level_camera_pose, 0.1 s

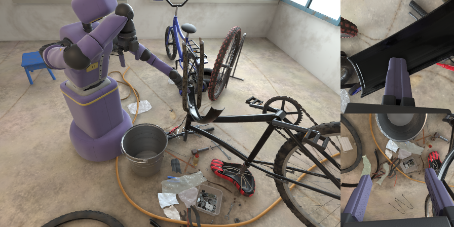R -153 378 722, 0 100 0, 62 0 79, 68. L 156 789 1081, 63 78 7, -50 47 -72, 0. Camera 1158, 2 68 73, 100 -3 0
R462594430500600500562500579068 L539697520563578507450547428000

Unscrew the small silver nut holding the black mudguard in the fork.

L532697519562579506449546427000
